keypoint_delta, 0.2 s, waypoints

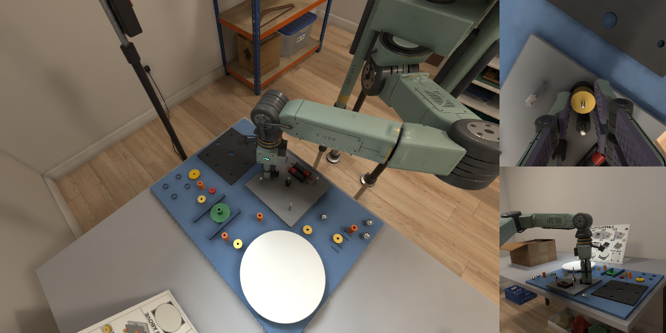R 29 611 364, 0 100 0, 20 0 98, 22. Base. Camera 666, -4 85 52, 100 4 0

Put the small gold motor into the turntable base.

R500500500497500485503500515 B500500500
